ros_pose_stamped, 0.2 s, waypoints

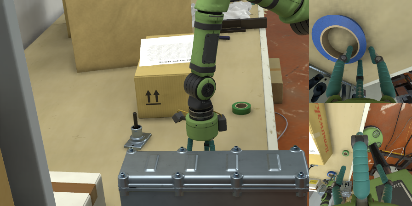R 413 10 311, 0 0 -100, 0 -100 0, 102. L 143 556 23, 0 0 -100, 51 -86 0, 46. Camera -765 1335 770, 74 -52 -42, -60 -79 -9
right_pose: {position: {x: 0.4130, y: 0.0099, z: 0.3107}, orientation: {x: 1.000, y: 0.000, z: 0.000, w: 0.000}}
right_gripper: {position: 0.1019}
left_pose: {position: {x: 0.1426, y: 0.5560, z: 0.0229}, orientation: {x: -0.964, y: -0.267, z: 0.000, w: 0.001}}
left_gripper: {position: 0.0462}

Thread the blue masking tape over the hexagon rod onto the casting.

right_pose: {position: {x: 0.4131, y: 0.0100, z: 0.3106}, orientation: {x: 1.000, y: 0.000, z: 0.000, w: 0.000}}
right_gripper: {position: 0.1020}
left_pose: {position: {x: 0.1427, y: 0.5561, z: 0.0221}, orientation: {x: -0.964, y: -0.267, z: 0.001, w: 0.002}}
left_gripper: {position: 0.0061}
